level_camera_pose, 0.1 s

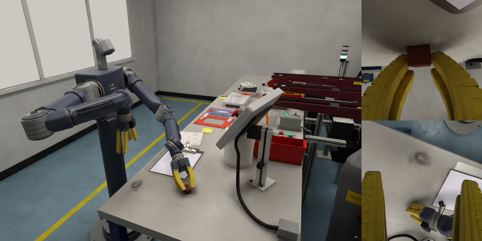R -273 576 1072, 1 100 0, 19 0 98, 110. L 15 776 994, 27 60 -75, 94 0 34, 27. Camera 1661, -1 38 92, 100 3 0
R432644518501600500519500598110 L504694498527560425594500534027

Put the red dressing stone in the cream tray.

L503690501527560425594500534000
